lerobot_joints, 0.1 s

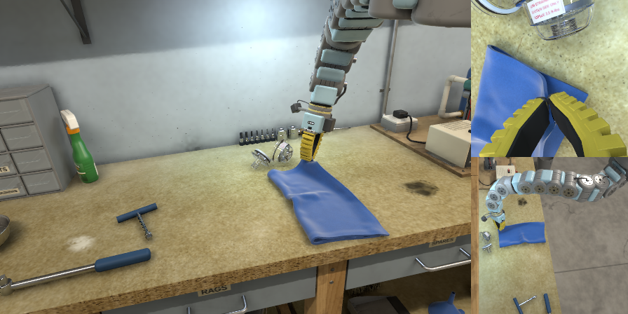R joints 24 31 22 -8 10 -24 -65, 526 -474 49, 15 21 -97, -11 -97 -23, 0. Torso joints 540. Base. Camera 300 291 444, 47 -77 -43, -87 -49 -8
{"j1.pos": 24.2, "j2.pos": 31.4, "j3.pos": 22.2, "j4.pos": -7.5, "j5.pos": 10.3, "j6.pos": -23.7, "j7.pos": -64.7, "grip.pos": 0, "t1.pos": 540.3, "forward.pos": 0.0, "left.pos": 0.0, "turn_left.pos": 0.0}

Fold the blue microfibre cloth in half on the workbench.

{"j1.pos": 24.9, "j2.pos": 31.2, "j3.pos": 21.9, "j4.pos": -7.4, "j5.pos": 11.5, "j6.pos": -23.9, "j7.pos": -65.6, "grip.pos": 0, "t1.pos": 540.3, "forward.pos": 0.1, "left.pos": 0.0, "turn_left.pos": 0.0}
